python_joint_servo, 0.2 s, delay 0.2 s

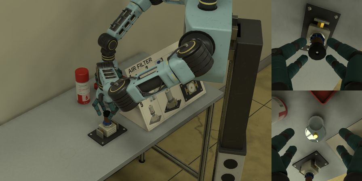R joints 78 39 -117 86 82 -56 -147, 469 -212 944, 0 0 -100, -94 -33 0, 78, tips 19 -47 131, 19 47 131, -19 48 131, -19 -48 131. L joints 55 10 -88 74 -123 77 -132, 432 -7 936, 0 0 -100, -94 34 0, 34, tips 19 25 131, 19 -25 131, -19 -25 131, -19 26 131. Torso joints 911. Base. Camera 48 1472 2161, 14 -80 -59, -98 -18 1
right.servo_j([1.370, 0.683, -2.043, 1.508, 1.426, -0.969, -2.569])
right.gripper.move(0.078)
right.move_thumb(0.019, -0.047, 0.131)
right.move_index(0.019, 0.047, 0.131)
right.move_middle(-0.019, 0.048, 0.131)
right.move_ring(-0.019, -0.048, 0.131)
left.servo_j([0.955, 0.173, -1.540, 1.293, -2.145, 1.337, -2.308])
left.gripper.move(0.034)
left.move_thumb(0.019, 0.025, 0.131)
left.move_index(0.019, -0.025, 0.131)
left.move_middle(-0.019, -0.025, 0.131)
left.move_ring(-0.019, 0.026, 0.131)
torso.move(0.911)
base.move(0.000, 0.000, 0.000)

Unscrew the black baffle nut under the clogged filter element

right.servo_j([1.370, 0.684, -2.042, 1.507, 1.427, -0.969, -2.571])
left.servo_j([0.954, 0.172, -1.539, 1.288, -2.145, 1.337, -2.303])
left.gripper.move(0.020)
left.move_thumb(0.019, 0.016, 0.131)
left.move_index(0.019, -0.019, 0.131)
left.move_middle(-0.019, -0.019, 0.131)
left.move_ring(-0.019, 0.016, 0.131)
